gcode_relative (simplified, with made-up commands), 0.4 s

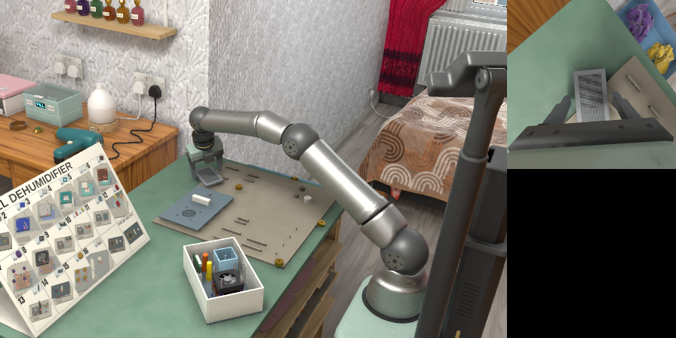R 738 -196 32, 9 -28 -95, -61 -78 17, 80. Base. Camera -121 1188 921, 39 -79 -47, -88 -47 5

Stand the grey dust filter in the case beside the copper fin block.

G91 G1 X-0.5 Y-1.4 Z-7.4
